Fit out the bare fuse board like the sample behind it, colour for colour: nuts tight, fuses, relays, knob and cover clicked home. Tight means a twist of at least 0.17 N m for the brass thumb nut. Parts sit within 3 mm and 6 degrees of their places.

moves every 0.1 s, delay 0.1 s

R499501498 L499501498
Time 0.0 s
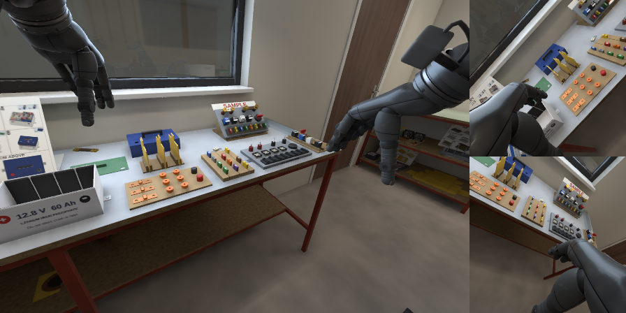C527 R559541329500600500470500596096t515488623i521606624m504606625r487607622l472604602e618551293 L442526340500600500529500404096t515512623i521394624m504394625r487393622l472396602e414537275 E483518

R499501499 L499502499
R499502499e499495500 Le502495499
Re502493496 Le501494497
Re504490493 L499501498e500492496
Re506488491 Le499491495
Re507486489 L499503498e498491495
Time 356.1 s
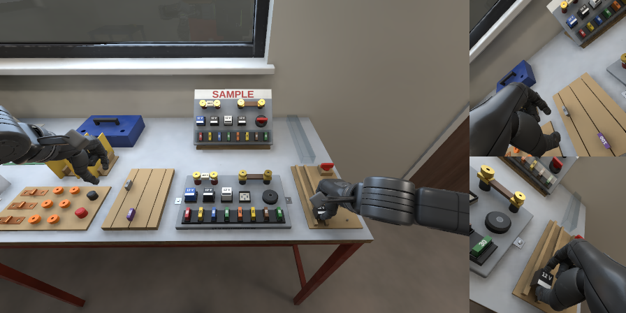C543 R562620325500600501500499600011t515528624i517564626m507544571r490540564l479539557e633559266 L418592334500600500500500400019t515477624i515429626m506457574r490460566l479461559e366555250 E500540

Rm500500497r500500497l501500498
R500499500t503526491m500500497l500500498
R499493499t510524492i491474488m500500497r500500497l500500498
R498485499t515522492i488475487m500500497l500500498
R497472500t518523492i491473487m500500497r500501497l500501498
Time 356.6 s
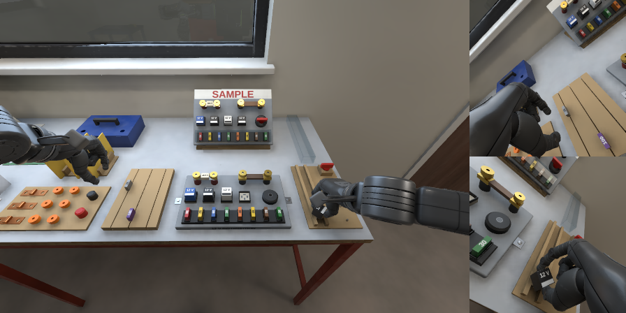C543 R562617325500600501500499600009t508529623i522563626m507544567r490540560l479540554e633558266 L418592334500600500500500400019t515477624i515429626m506457574r490460566l479461559e366555250 E500540

R492467502i499474488m500500497r500501497l500501498
R476471508i501475490l500501498e487486527
R458484513t503530489i504478491m500501498r500501498e472487549
R447493515t498528490i504477491l500501499
R444497515t497527490i503475490r500501499
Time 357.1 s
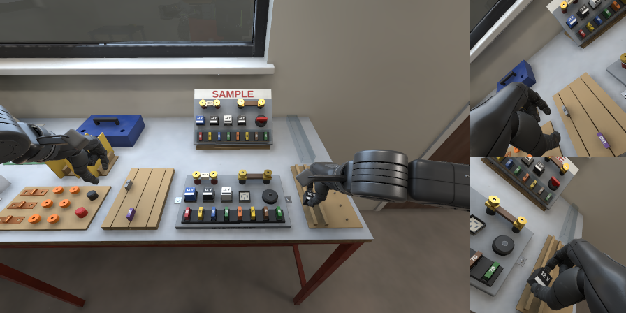C543 R548607329500600501500499600011t524528624i515564625m507544563r490542556l478541551e624552281 L418591334500600500500500400019t515477624i515429626m506457574r490460566l479461559e366555250 E500540

R444498513
R445500512t496526490i503474489r500501499e451497546
R445499512t500527491i494472487e448496541
R446500512t507526490i491471486e448496535
R451502512t513525491
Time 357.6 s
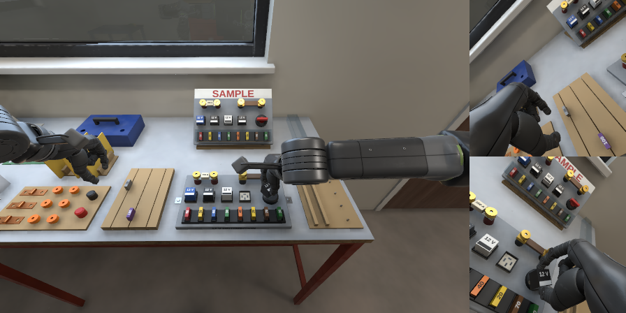C543 R521607335500600500500500600010t512529624i521564626m507545563r490543556l478542551e600551302 L418592334500600500500500400019t515477624i515429626m506457574r490460566l479461559e367555250 E500540

R459505511t514527490i499472488
R475512507t507528490i504476491
R489516502t499528490i504477491
R499516500
R501512499t495526491i504475490
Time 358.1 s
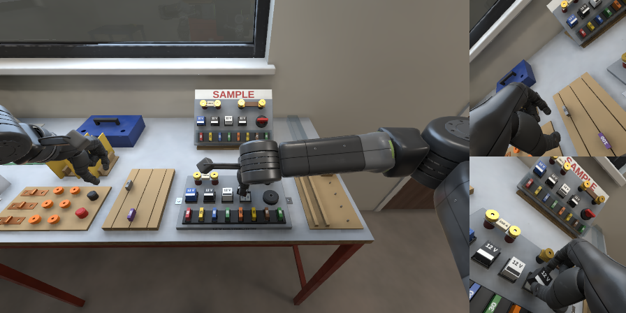C543 R510613339500600500500500600011t525528624i515563626m507545563r490543556l478542551e589555308 L419592334500600500500500400019t515477624i515429626m506457574r490460566l479461559e367555250 E500540

R501506499
Rt495526491
Ri502473489
hold
hold
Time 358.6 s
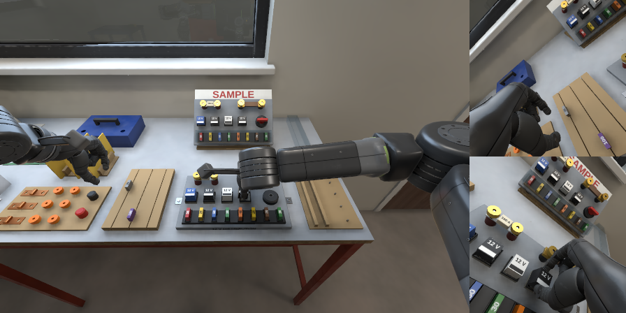C543 R509615339500600501500499600012t519528624i517564626m507545563r490543556l478542551e589556309 L418592334500600500500500400019t515477624i515429626m506457574r490460566l479461559e367555250 E500540

hold
hold
R503498499
hold
hold
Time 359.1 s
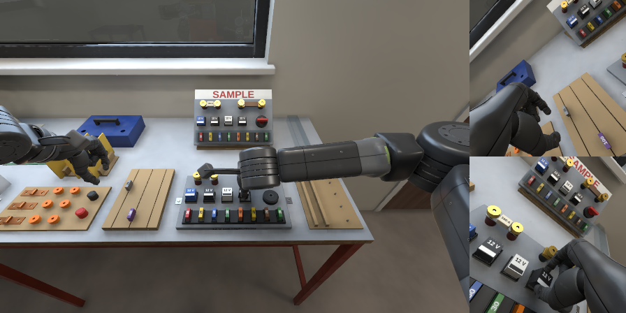C543 R510615339500600501500499600012t519528624i516564626m507545563r490543556l478542551e589556308 L418592334500600500500500400019t515477624i515429626m506457574r490460566l479461559e367555250 E500540

hold
hold
R501499499500498499500t500527490i504474489
R501499500500496498500
R501499501500495498500
R502499502500495498500
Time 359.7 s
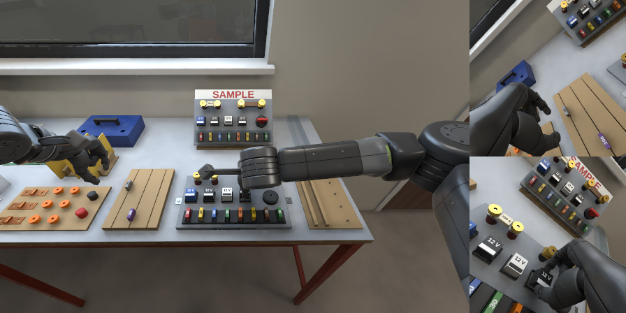C543 R510615339502600500496500600012t518528624i517564626m507545563r490543556l478542551e589556308 L418592334500600500500500400019t515477624i515429626m506457574r490460566l479461559e367555250 E500540

R502499501500496498500
R502500501500496497500
R501499500500496497500
R500499500500496498500
R500498500500497499500
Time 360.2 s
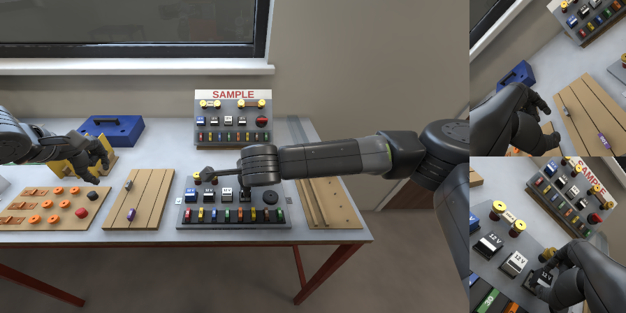C543 R510615339506600500489500599012t517528624i517564626m507545563r490543556l478542551e589555308 L418592334500600500500500400019t515477624i515429626m506457574r490460566l479461559e367555250 E500540

R501499500
hold
hold
R501499499500504500500
R501499499500510500500e490497504
R501500499501511500500
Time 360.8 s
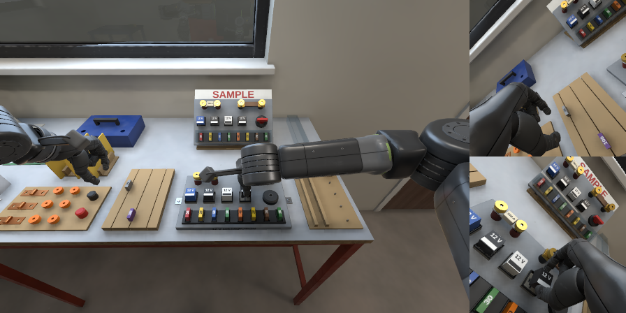C543 R510615340507600500491500600012t517528624i517564626m507545563r490543556l478542551e588555309 L418592334500600500500500400019t515477624i515429626m506457574r490460566l479461559e367555250 E500540

R501501500501507499500
R502502500
R501504499
R502505499
R501505499
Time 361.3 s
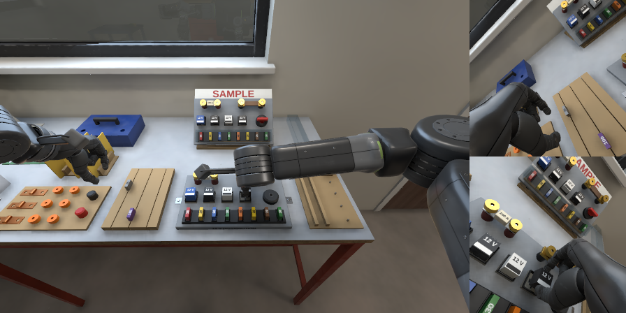C543 R511616340507600500499500600012t517528624i517564626m507545563r490543556l478542551e586555309 L418592334500600500500500400019t515477624i515429626m506457574r490460566l479461559e367555250 E500540

R502506499
R502506499
R502508499
R502509500
R502511500
